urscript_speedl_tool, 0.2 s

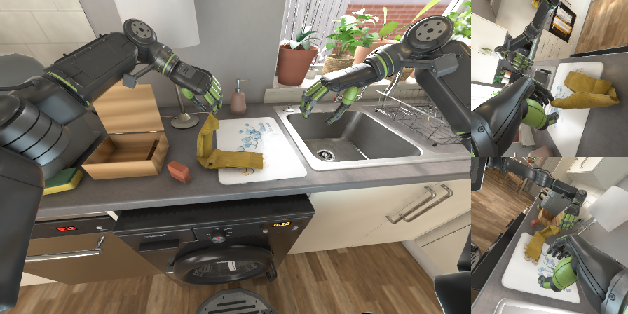R 222 202 385, -26 97 1, -96 -26 5, 52, tips 15 13 124, 21 80 125, 4 81 125, -13 81 122, -28 83 109. L -84 216 463, 28 90 32, -89 12 44, 25, tips 15 -27 124, 21 -67 125, 4 -67 125, -12 -67 122, -27 -70 109. Base. Head -6 42. Camera 387, 0 67 74, 100 0 0

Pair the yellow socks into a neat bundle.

speedl(in_tool([0.000, 0.000, 0.000, 0.00, 0.00, 0.00]), a=5) # right
rq_move(117) # right
set_thumb([0.000, 0.000, 0.000]) # right
set_index([0.000, 0.000, 0.000]) # right
set_middle([0.000, 0.000, 0.000]) # right
set_ring([0.000, 0.000, 0.000]) # right
set_little([0.000, 0.000, 0.000]) # right
speedl(in_tool([-0.040, -0.021, 0.031, 0.08, -0.09, 0.57]), a=5) # left
rq_move(189) # left
set_thumb([0.000, 0.000, 0.000]) # left
set_index([0.000, 0.000, 0.000]) # left
set_middle([0.000, 0.000, 0.000]) # left
set_ring([0.000, 0.000, 0.000]) # left
set_little([0.000, 0.000, 0.000]) # left
set_base([0.000, 0.000, 0.00])
set_head([0.00, 0.00])
